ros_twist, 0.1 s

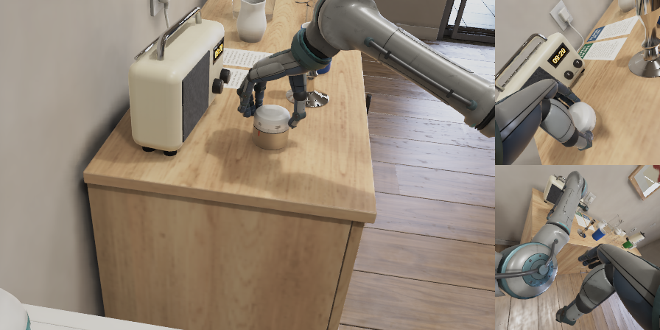R 416 119 194, 0 0 -100, 76 65 0, 93, tips 15 -10 122, 21 103 119, 4 105 123, -13 105 119, -28 101 98. L 610 516 54, 0 0 -100, -59 -81 0, 58, tips 15 -10 122, 21 -82 123, 4 -83 123, -12 -83 120, -28 -85 106. Camera -164 604 470, 83 -5 -56, -2 -100 6

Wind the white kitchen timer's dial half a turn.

right_twist: {linear: {x: 0.000, y: 0.000, z: 0.000}, angular: {x: 0.00, y: 0.00, z: 0.00}}
right_gripper: {position: 0.093}
right_thumb: {thumb_x: 0.000, thumb_y: 0.000, thumb_z: 0.000}
right_index: {index_x: 0.000, index_y: 0.000, index_z: 0.000}
right_middle: {middle_x: 0.000, middle_y: 0.000, middle_z: 0.000}
right_ring: {ring_x: 0.000, ring_y: 0.000, ring_z: 0.000}
right_little: {little_x: 0.000, little_y: 0.000, little_z: 0.000}
left_twist: {linear: {x: 0.000, y: 0.000, z: 0.000}, angular: {x: 0.00, y: 0.00, z: 0.00}}
left_gripper: {position: 0.044}
left_thumb: {thumb_x: 0.005, thumb_y: -0.040, thumb_z: -0.004}
left_index: {index_x: -0.005, index_y: 0.056, index_z: 0.000}
left_middle: {middle_x: 0.000, middle_y: 0.015, middle_z: -0.004}
left_ring: {ring_x: 0.000, ring_y: 0.033, ring_z: 0.000}
left_little: {little_x: -0.001, little_y: 0.022, little_z: 0.005}
